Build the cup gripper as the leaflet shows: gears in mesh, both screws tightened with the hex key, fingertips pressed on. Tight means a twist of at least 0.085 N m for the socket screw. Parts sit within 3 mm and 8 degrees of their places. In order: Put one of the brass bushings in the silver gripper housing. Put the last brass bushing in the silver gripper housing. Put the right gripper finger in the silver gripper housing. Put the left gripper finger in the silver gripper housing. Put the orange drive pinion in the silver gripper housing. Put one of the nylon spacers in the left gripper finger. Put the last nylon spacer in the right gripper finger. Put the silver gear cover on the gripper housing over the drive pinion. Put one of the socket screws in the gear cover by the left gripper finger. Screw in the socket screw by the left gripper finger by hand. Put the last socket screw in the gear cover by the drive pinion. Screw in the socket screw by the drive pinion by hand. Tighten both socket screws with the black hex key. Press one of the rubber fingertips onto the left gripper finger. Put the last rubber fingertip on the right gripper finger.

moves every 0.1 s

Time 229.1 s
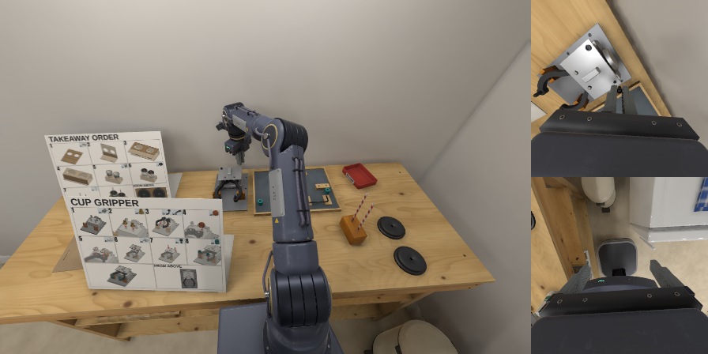C545 R602608229500600500510500401110e549533173 L472645421501600500559500581009e511570354 E584545

L494505498
hold
L500499499500500500500
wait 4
L499500498
L499501497
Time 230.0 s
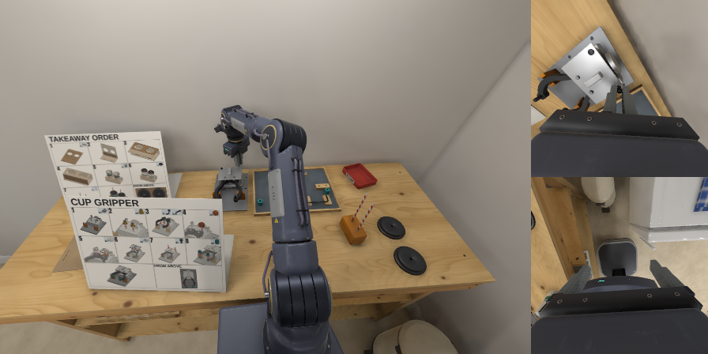C545 R602608229500600500510500401110e549533173 L471647420500600500559500581009e511570355 E584545

L500502496
L500501496
L500501496
L500501497
L500501498
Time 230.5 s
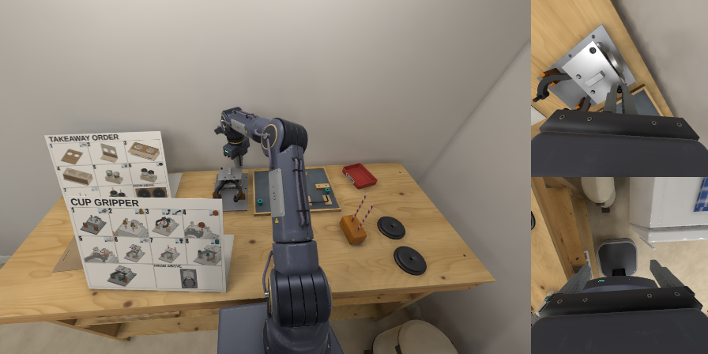C545 R602608229500600500510500401110e549533173 L471648419500600500559500581009e511569354 E584545

hold
hold
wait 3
L500500500
hold
hold
